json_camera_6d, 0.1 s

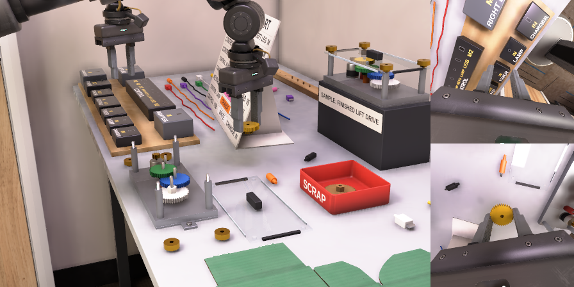R 66 -43 1178, 5 94 35, -72 27 -63, 41. L -229 -177 1417, 3 94 34, -81 23 -55, 35. Base. Camera 1272, -3 -94 -35
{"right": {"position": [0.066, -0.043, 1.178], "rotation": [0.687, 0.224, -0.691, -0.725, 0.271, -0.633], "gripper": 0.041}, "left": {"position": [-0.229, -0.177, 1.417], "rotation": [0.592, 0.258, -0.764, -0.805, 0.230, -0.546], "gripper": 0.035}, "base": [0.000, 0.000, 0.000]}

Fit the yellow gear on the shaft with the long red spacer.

{"right": {"position": [0.044, -0.048, 1.165], "rotation": [0.619, 0.253, -0.744, -0.785, 0.242, -0.571], "gripper": 0.036}, "left": {"position": [-0.229, -0.177, 1.417], "rotation": [0.592, 0.258, -0.763, -0.805, 0.231, -0.546], "gripper": 0.035}, "base": [0.000, 0.000, 0.000]}
